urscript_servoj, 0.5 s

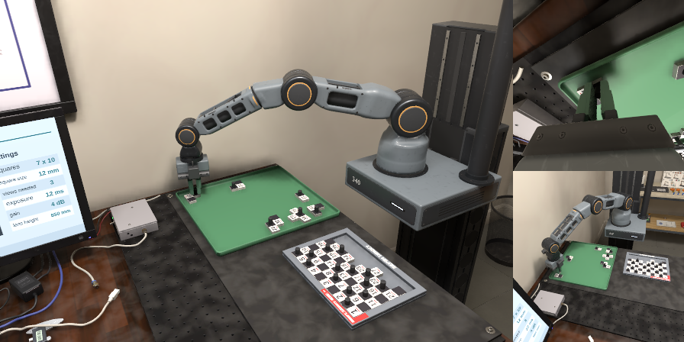R joints 29 69 47 0 63 77, 608 -300 811, 1 -1 -100, -96 27 -1, 11. Torso joints 475. Base. Camera 936 817 1441, -39 -80 -45, -89 46 -4
servoj([0.5005, 1.2114, 0.8210, -0.0002, 1.0983, 1.3400])
rq_move(226)
set_torso([0.475])
set_base([0.000, 0.000, 0.0000])

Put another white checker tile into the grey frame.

servoj([0.4998, 1.1371, 0.8559, 0.0006, 1.1376, 1.3319])
rq_move(255)
set_base([0.000, 0.000, 0.0002])
